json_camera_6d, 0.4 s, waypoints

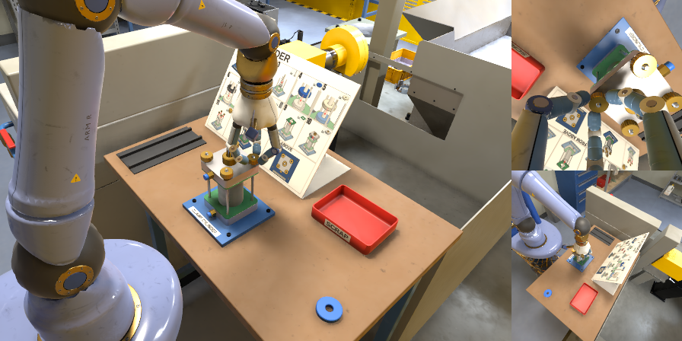R -3 -30 792, -3 77 64, -83 -38 42, 24, tips 0 -18 144, 18 11 145, -19 7 145. Base. Camera 646, 3 -77 -64
{"arm": {"position": [-0.003, -0.030, 0.792], "rotation": [-0.563, 0.517, -0.645, -0.826, -0.376, 0.420], "gripper": 0.024, "thumb": [0.000, -0.018, 0.144], "index": [0.018, 0.011, 0.145], "middle": [-0.019, 0.007, 0.145]}, "base": [0.000, 0.000, 0.000]}

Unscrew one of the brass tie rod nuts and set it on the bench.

{"arm": {"position": [-0.003, -0.030, 0.791], "rotation": [-0.562, 0.517, -0.646, -0.827, -0.375, 0.419], "gripper": 0.027, "thumb": [0.000, 0.012, 0.124], "index": [-0.022, -0.012, 0.108], "middle": [0.022, -0.012, 0.110]}, "base": [0.000, 0.000, 0.000]}
